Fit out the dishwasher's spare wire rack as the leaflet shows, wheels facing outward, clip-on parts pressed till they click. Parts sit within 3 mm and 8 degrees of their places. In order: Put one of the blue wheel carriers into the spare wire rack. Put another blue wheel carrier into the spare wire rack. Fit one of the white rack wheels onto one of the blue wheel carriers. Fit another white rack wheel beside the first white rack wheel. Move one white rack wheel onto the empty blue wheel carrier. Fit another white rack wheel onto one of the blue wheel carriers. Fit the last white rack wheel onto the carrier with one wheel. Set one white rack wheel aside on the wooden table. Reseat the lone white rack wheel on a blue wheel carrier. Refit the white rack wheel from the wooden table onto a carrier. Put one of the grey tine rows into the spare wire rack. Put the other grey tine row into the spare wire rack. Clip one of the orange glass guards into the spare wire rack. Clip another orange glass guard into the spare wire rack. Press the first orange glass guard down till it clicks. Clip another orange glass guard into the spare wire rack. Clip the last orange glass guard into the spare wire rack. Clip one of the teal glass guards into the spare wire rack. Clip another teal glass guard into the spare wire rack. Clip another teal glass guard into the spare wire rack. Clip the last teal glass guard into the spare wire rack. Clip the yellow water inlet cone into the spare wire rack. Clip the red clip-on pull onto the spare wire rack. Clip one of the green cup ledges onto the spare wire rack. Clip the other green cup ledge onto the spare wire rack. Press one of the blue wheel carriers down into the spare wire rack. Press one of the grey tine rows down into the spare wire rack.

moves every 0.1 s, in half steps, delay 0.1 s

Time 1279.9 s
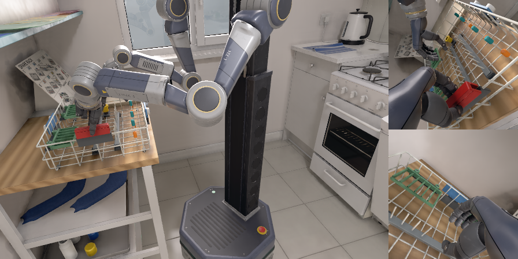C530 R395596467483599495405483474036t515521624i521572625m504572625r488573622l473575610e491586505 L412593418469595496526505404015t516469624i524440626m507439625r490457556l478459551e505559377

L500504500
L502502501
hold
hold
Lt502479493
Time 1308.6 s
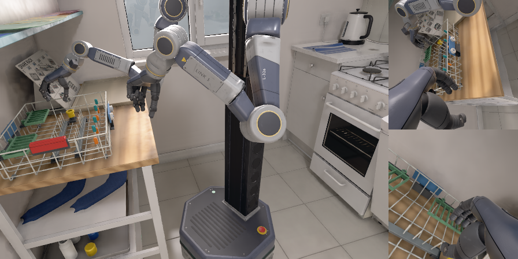C530 R352589486480598494407479470045t515517624i521577625m504577625r488578622l472580609e452580495 L459577414481597483566500425047t515484625i524423625m506423625r490460566l479461560e539575379

R569488555498500504500t500490500i500510500m500510500r500510500l500509499
R570490558498500504500t500497500i500502500m500502500r500502500l500502500
R570492558498498504500t500490500i500510500m500510500r500509500l501505499
R568492557498498504500t500497500i500503500m500502500r500502500l500502500
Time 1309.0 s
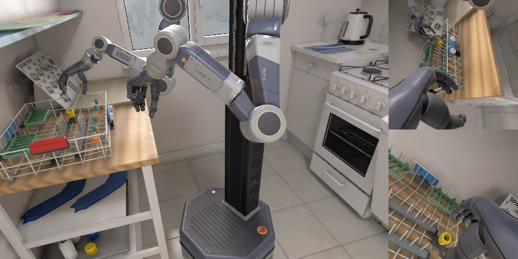C530 R367587498476597493408475470061t515509624i521585625m504585625r488586622l472588609e464584498 L459577414480597483566500425047t515484625i524423625m506423625r490460566l479461560e539575379

R566490556497500505500t500490500i500510500m500510500r500510500l500507498
R563488557497500505500t500497500i500503500m500503500r500503500l500505499
R556488563498500504500t500489500i500510500m500511500r500511500l500509496
R547488563498500504500t500487499i500512499m500513500r500513500l500511494
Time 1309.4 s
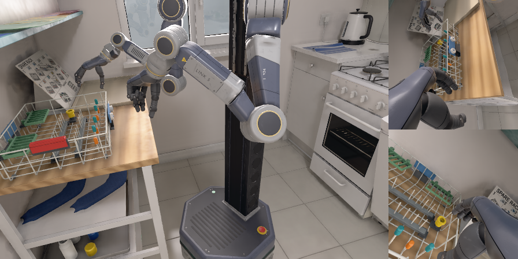C530 R380585510472596491409471470078t515501624i521594625m504593626r488594622l472594607e474586499 L459577414480597483566500425047t515484625i524423625m506423625r490460566l479461560e539575379

R528492538
R509498513
R502500501
hold
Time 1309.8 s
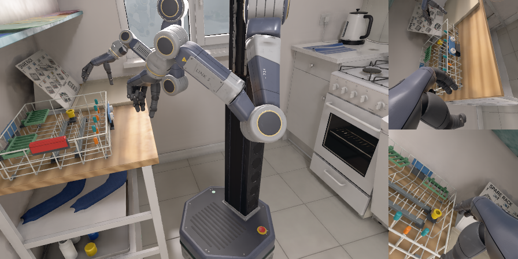C530 R385584517471595490409469471096t515488623i521606624m504606626r488606622l473601604e476586499 L459577414480597483566500425047t515484625i524423625m506423625r490460566l479461560e539575379

R505498504 Lt500504500i500496500m500496500
R517492533499500502500 Lt500507500i500492500m500492500
R530484563498500504500 L502496501t500503500i500497500m500497500
R534480576498500504500l499503498 L502494501t500509500i500491500m500491500
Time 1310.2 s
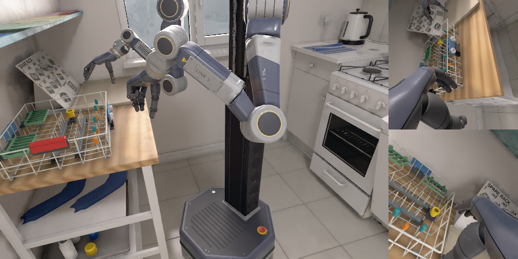C530 R387583522470595490410469471096t515488623i521605624m504606626r488607622l473601604e475586500 L459577414480597483566500425057t515489625i524417626m506417625r490460566l479461560e539575379

R536480577498500504500 Lt500504500i500497500m500497500
R537482575498500504500 L502496501t500511500i500489500m500489500
R540482575500500504500 L502494501t500504500i500496500m500496500
R540482575500500504500 L504494502t500511500i500489500m500489500
